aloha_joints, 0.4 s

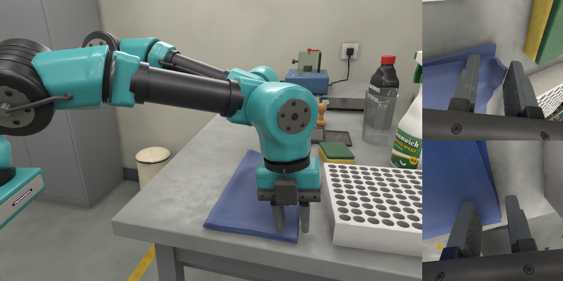R joints -10 68 41 -26 69 -57, 867 -171 930, 14 -5 -99, 95 -26 15, 29. L joints -12 68 44 -23 42 -86, 928 104 936, 50 -14 -85, 82 -24 52, 28. Camera 767 -595 1243, -7 93 -37, 100 6 -3
[-0.207, 1.192, 0.773, -0.400, 0.726, -1.497, 0.30, -0.177, 1.186, 0.717, -0.447, 1.198, -0.994, 0.31]

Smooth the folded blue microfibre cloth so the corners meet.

[-0.215, 1.192, 0.730, -0.388, 0.775, -1.511, 0.51, -0.181, 1.187, 0.683, -0.442, 1.230, -1.005, 0.50]
